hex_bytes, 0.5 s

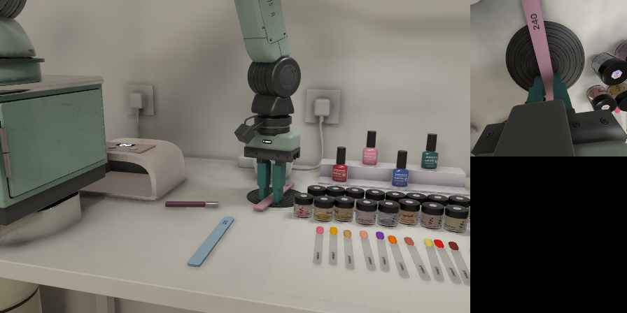R 70 266 776, 0 100 0, 89 0 -46, 18. Camera 282, 0 24 97, 100 0 0

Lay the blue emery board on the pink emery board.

7ED7FF789800800800A97
